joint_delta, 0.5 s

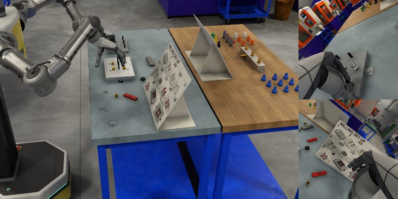R joints 56 74 -25 111 -109 90 -138, 580 -300 261, 0 0 -100, 100 0 0, 104, tips 9 -10 133, 25 112 135, 7 113 135, -11 113 131. L joints 75 75 -102 121 37 -74 121, 621 375 30, 4 3 -100, -77 -64 -5, 0, tips 18 -41 122, 19 -62 124, 7 -47 77, -10 -44 69. Torso joints 705. Base. Camera 514 -1835 1035, 14 83 -54, 99 -17 0

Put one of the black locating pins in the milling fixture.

R499500500500500499500500 L540508502527537476494500t501493498i501506498m500500494r500500494
